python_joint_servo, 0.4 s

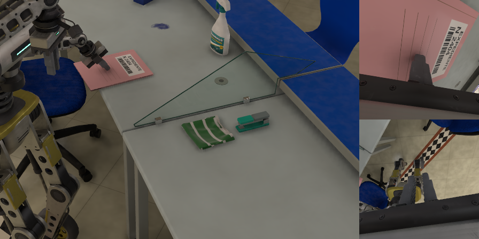R joints 141 39 -96 98 -46 110 -124, 330 -161 558, 0 1 -100, 16 -99 -1, 15. L joints -45 3 63 101 -130 47 74, 48 596 22, 37 43 -82, 54 62 57, 0. Torso joints 455. Camera 1048 -1122 1346, -27 72 -63, 92 38 4
right.servo_j([2.462, 0.688, -1.671, 1.710, -0.794, 1.916, -2.168])
right.gripper.move(0.015)
left.servo_j([-0.791, 0.045, 1.095, 1.765, -2.274, 0.823, 1.294])
left.gripper.move(0.000)
torso.move(0.455)

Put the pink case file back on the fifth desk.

right.servo_j([2.461, 0.685, -1.671, 1.710, -0.794, 1.914, -2.167])
left.servo_j([-0.709, 0.218, 1.062, 1.623, -2.315, 0.843, 1.366])
